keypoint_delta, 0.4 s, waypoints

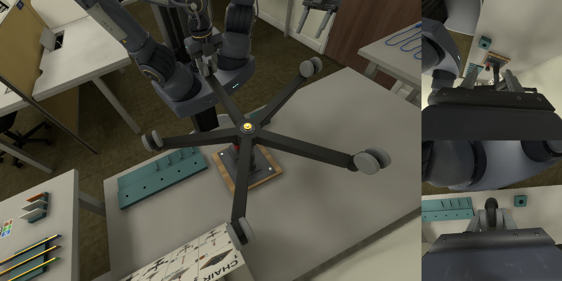R -83 403 608, -4 100 8, 91 0 41, 43. L 289 401 728, -41 82 -40, 71 1 -70, 62. Base. Camera 1426, -15 80 58, 98 18 0

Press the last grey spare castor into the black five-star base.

R494509511514501495497501486 L499500500502500501501500501 B500500500
